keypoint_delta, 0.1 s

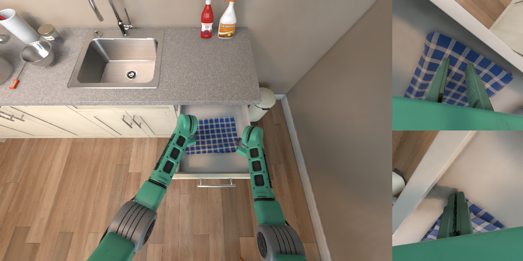R 264 840 198, 6 100 -4, -55 0 -83, 2. L -41 798 244, -1 100 0, -34 -1 94, 30. Base. Head 0 69. Camera 851, 0 93 36, 100 0 0

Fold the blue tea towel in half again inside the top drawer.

R500498500507500510493500490 B500500500
